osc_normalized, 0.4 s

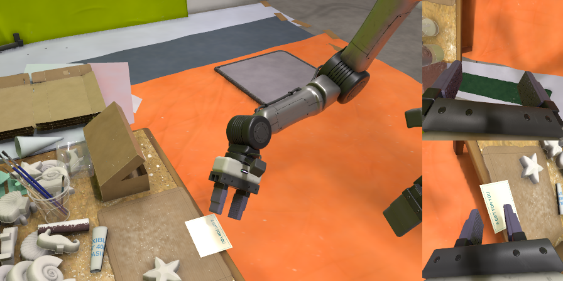R 519 -287 42, 64 36 -68, 76 -38 52, 37. L 438 39 248, 8 -35 -93, -95 25 -18, 94. Camera 920 179 670, -50 -64 -59, -79 61 0

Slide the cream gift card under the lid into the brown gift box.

[-0.052, 0.012, -0.057, -0.265, -0.329, -0.153, 0.48, 0.000, 0.000, 0.000, 0.000, 0.000, 0.000, -1.00]
